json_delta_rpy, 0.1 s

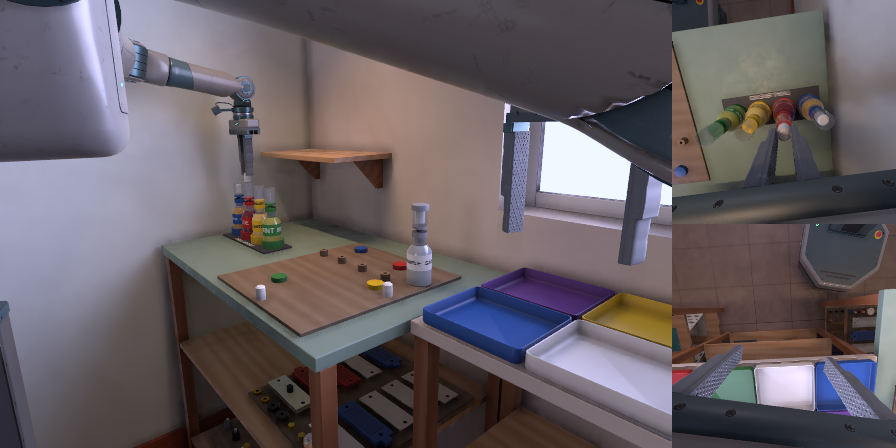R 541 -324 252, 0 0 -100, 0 100 0, 128. L 464 764 230, 0 0 -100, -21 98 0, 20. Base. Camera 133 -619 374, 41 88 -23, 90 -43 -3

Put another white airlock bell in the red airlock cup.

{"left": {"position": {"x": 0.1, "y": 0.0, "z": -1.0}, "grip": 0.14}}
